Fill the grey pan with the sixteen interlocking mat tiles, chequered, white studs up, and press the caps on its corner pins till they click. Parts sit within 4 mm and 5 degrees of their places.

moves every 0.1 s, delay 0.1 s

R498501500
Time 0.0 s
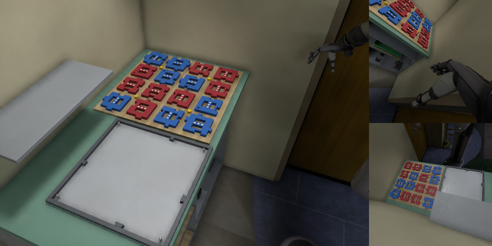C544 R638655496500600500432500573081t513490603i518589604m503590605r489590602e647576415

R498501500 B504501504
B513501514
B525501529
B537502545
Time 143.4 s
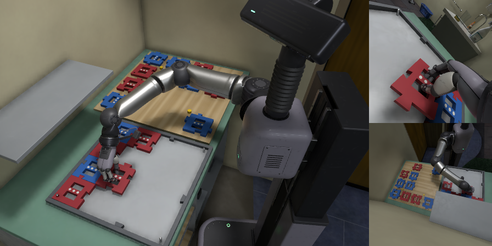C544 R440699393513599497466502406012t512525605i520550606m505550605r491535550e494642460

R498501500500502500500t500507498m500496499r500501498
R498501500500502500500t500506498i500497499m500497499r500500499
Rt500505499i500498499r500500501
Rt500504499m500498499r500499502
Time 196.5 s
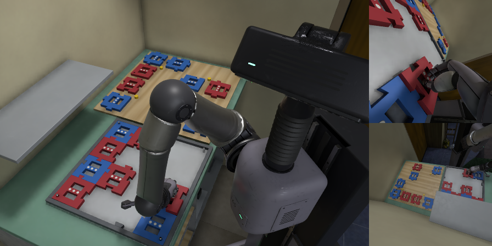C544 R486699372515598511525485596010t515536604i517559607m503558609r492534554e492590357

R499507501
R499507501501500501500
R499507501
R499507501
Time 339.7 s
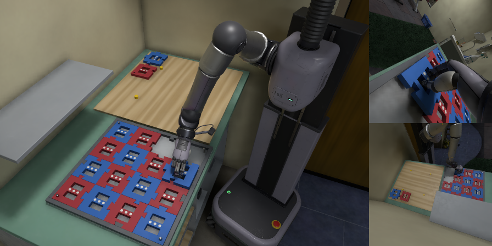C544 R497698399489599489475486404010t514535604i518558607m503557607r492534554e525590425

R498502500
hold
R498503500
R498504499
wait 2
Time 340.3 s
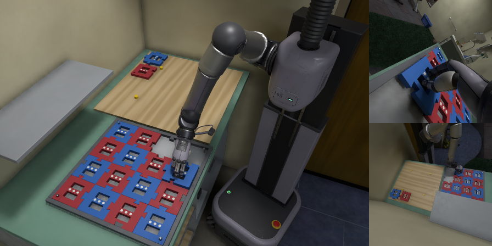C544 R497699399489599489475486404010t514535604i518558607m503557607r492534554e525590425

hold
R499502500
R499503500
R499504500500500500500
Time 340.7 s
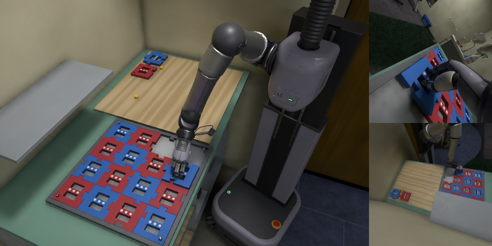C544 R497699399489599489475486404010t514535604i518558607m503557607r492534554e525591425

R499506500
R498506500501500501500
R498506500
R498506499
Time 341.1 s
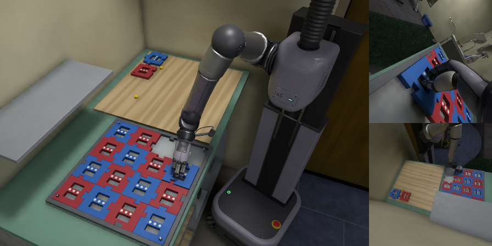C544 R497701399488599490475487404010t514535604i518558607m503557607r492534554e525592424

R499507499
hold
hold
hold
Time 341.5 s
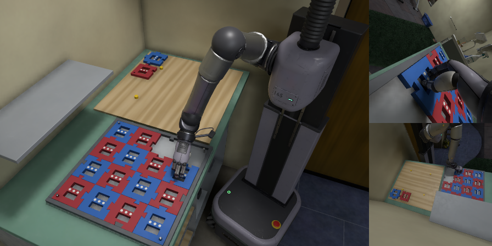C544 R497701399488599490475487404010t514535604i518558607m503557607r492534554e525593424

hold
R499503499
R499502498
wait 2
R499502497
R499501497
hold
R499501498
hold
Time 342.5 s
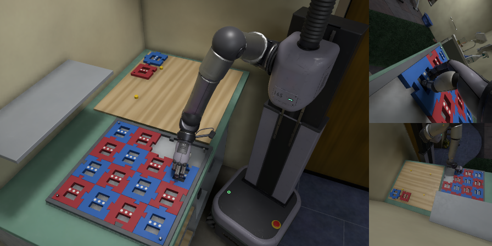C544 R497701399488599490475487404010t514535604i518558606m503556607r492534554e525593424

hold
Rt498489501i500505499m500506499
Rt497484501m501506499
Rt498484501i500505499m501506499
Rt499494500i500502499m500501498
Rt500500501i500499500m500498499
